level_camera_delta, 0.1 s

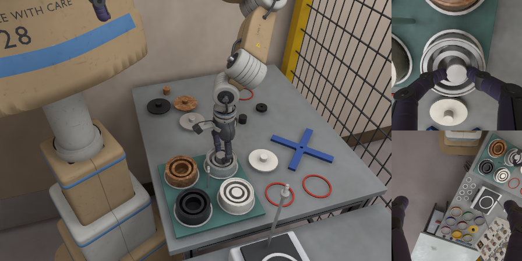R -179 155 342, 0 100 0, 78 0 63, 126, tips 0 -74 146, 0 74 147. L 71 673 607, 0 100 0, -35 0 94, 24, tips 0 21 146, 0 -20 146. Base. Camera 740, -1 69 72, 100 1 0

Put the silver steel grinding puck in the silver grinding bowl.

R500500500500500500500 L501500497500500500485t500489496i500516494 B500500500
